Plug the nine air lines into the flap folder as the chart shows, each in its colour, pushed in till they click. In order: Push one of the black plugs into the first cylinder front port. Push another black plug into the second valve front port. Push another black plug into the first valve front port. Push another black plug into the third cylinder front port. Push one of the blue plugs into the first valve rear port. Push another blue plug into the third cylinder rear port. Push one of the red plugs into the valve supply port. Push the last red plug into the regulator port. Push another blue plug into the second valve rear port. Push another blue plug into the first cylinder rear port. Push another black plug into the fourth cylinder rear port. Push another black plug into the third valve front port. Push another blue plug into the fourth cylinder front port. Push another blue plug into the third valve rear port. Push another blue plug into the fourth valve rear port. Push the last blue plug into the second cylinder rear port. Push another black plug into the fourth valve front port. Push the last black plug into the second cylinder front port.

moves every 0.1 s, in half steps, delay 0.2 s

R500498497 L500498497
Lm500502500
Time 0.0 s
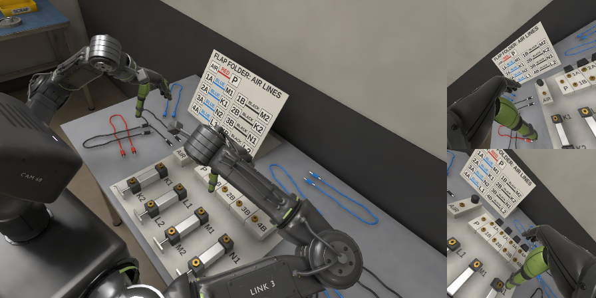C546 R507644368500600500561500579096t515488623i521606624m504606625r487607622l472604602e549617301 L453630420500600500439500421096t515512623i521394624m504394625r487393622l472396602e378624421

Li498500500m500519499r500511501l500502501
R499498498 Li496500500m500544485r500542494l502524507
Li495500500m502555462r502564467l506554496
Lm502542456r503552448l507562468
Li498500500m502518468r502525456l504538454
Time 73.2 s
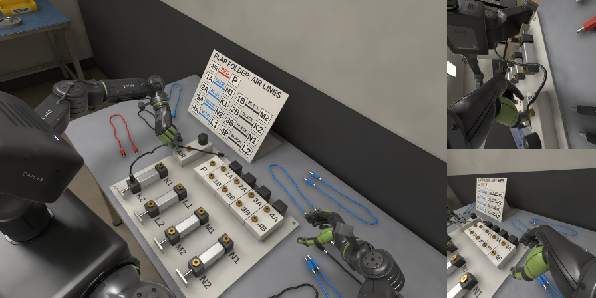C546 R562667343440573532547499588060t515510625i521584625m504585625r488585622l472587610e544628239 L465687439566573483525500597014t515473624i515433625m506457574r490460566l479461559e391629421

L497514500
L497508500
L497502500
hold
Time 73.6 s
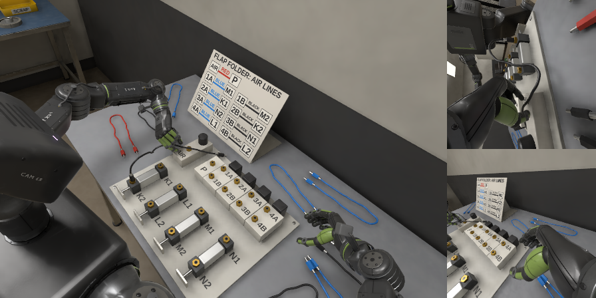C546 R562667343440573532547499588060t515510625i521584625m504585625r488585622l472587610e544628239 L465691439566573483525500597014t515473624i515433625m506457574r490460566l479461559e392631421

Lt500495500i500504500
hold
Li500504500
Lt500496500i500505500
Lt500496500
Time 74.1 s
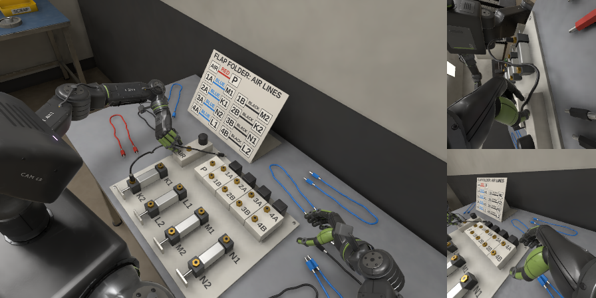C546 R562667343440573532547499588060t515510625i521584625m504585625r488585622l472587610e544628239 L465691439566573483525500597009t515470624i516436625m506457574r490460566l479461559e392631421

Li500505500
Lt500496500i501505500
Lt500496500i501505500
Lt500496500i501505500
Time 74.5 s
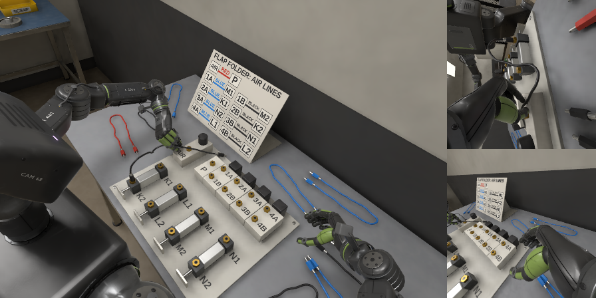C546 R562667343440573532547499588060t515510625i521584625m504585625r488585622l472587610e544628239 L465691439566573483525500597002t515466624i516441625m506457574r490460566l479461559e392631421

Lt499496500i500505500
Lt500495500i501506499
Lt500493499i501507498
Lt500491499i501508498
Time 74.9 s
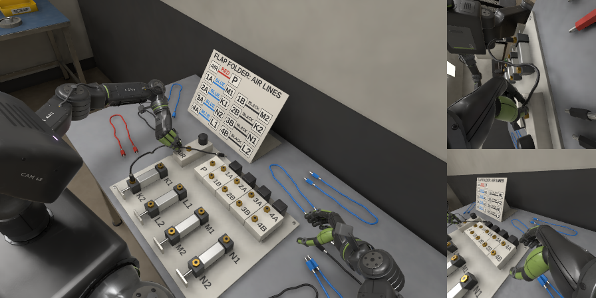C546 R562667343440573532547499588060t515510625i521584625m504585625r488585622l472587610e544628239 L465691439566573483525500597000t515464625i516445626m506457574r490460566l479461559e392631421

Lt500494498i501506498
Lt501490496i502511496m500500498r500500498l500500499
Lt501486494i503516494m500500497r500500497l500500497
Lt501485495i502516494m500500497
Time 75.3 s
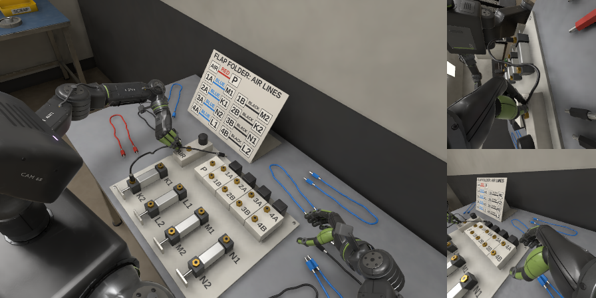C546 R562667343440573532547499588060t515510625i521584625m504585625r488585622l472587610e544628239 L465691439566573483525500597000t515461626i516445627m506457574r490460566l479461559e392631421

Lm500500497r500500497
Lm500500497r500500497l501499498
L499496498m500500497l501499498
L502486499m500500497r500500497l501499498
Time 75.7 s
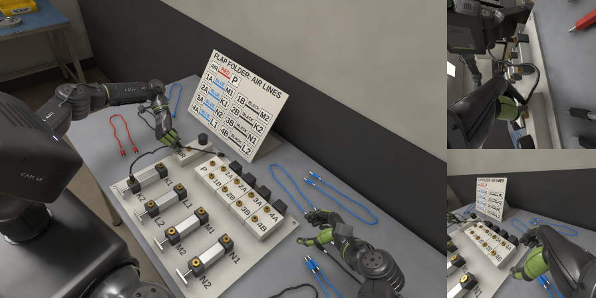C546 R562667343440573532547499588060t515510625i521584625m504585625r488585622l472587610e544628239 L465691439566573483525500597000t515460625i516446626m506456571r490460563l479461556e392631421

L504474499m500500497l500500498
L504466499m500500497r500499497l500500498
L506462498m500500497l500500498
L512452495m500500497r500499498l500499498
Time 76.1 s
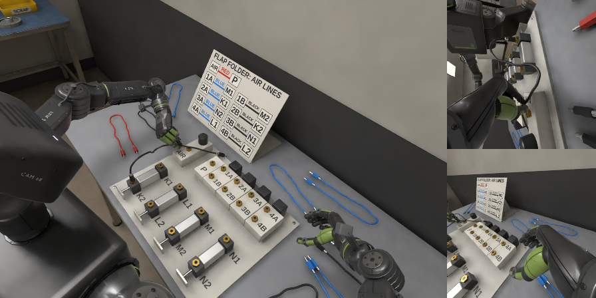C546 R562667343440573532547499588060t515510625i521584625m504585625r488585622l472587610e544628239 L465688439566573483525500597000t515460625i516446626m506456567r490460559l479459554e392630421

L518442493m500499498r500499498
L520436493m500499498e514464501
L522436495r499499499
L522434495r499498499
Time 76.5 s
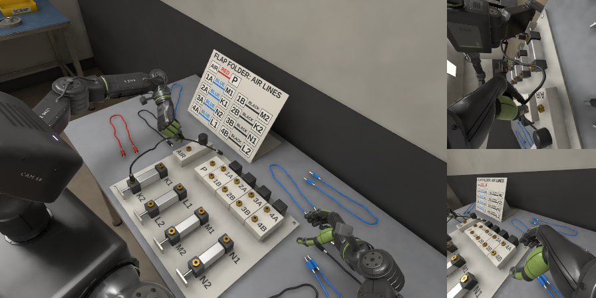C546 R562667343440573532547499588060t515510625i521584625m504585625r488585622l472587610e544628239 L468678439566573483525500597000t515460625i516446626m506456564r490459557l478459551e393626421

L520442493
L512462495
hold
hold
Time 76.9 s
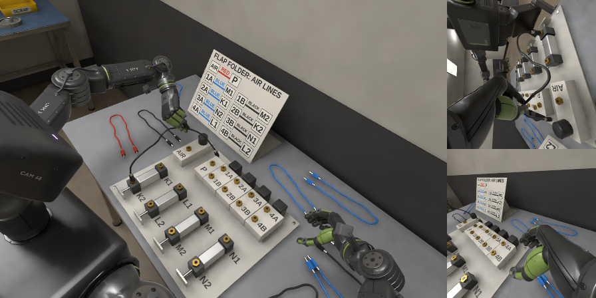C546 R562667343440573532547499588060t515510625i521584625m504585625r488585622l472587610e544628239 L474665437566573483525500597000t515460625i516446626m506455563r490457556l478459551e396619421

hold
hold
hold
hold
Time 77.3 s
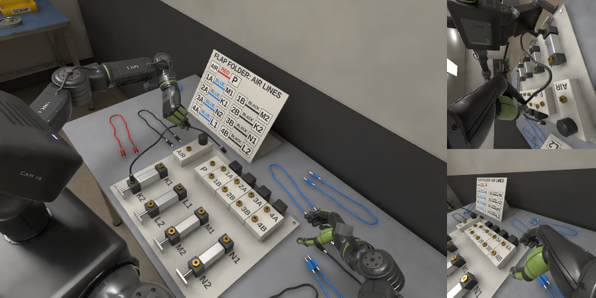C546 R562667343440573532547499588060t515510625i521584625m504585625r488585622l472587610e544628239 L474663437566573483525500597000t515460625i516446626m506455563r490457556l478459551e396618421

hold
hold
hold
hold
